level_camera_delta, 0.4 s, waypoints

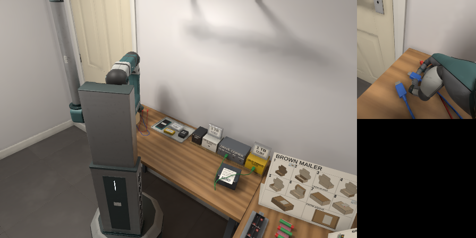R -302 999 1612, -39 88 28, 58 0 81, 5, tips 18 33 105, 18 61 107, 6 45 64. Base. Camera 1005, 3 54 84, 100 -6 0

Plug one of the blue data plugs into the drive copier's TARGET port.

R527440490500500500496t500505497i501495497m500501499 B500500500
